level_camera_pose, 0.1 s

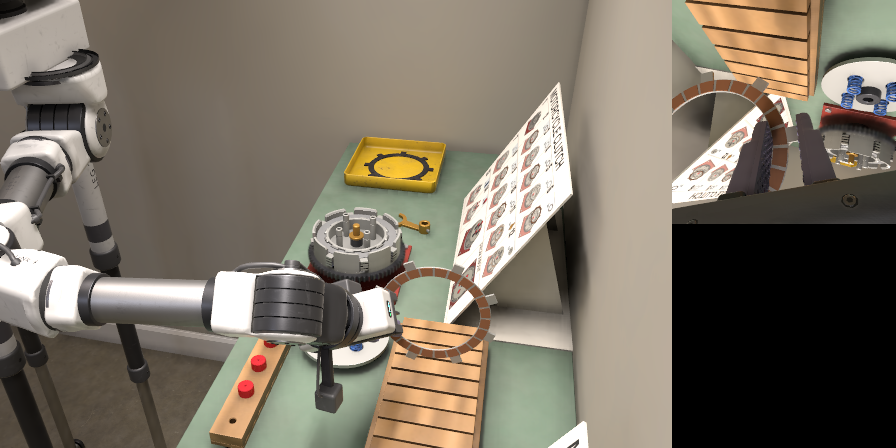R 42 551 629, 45 67 60, -89 43 18, 22. Base. Camera 685, -2 53 85, 100 3 0
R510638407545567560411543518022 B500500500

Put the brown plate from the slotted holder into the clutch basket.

R508637413546572552417555497000
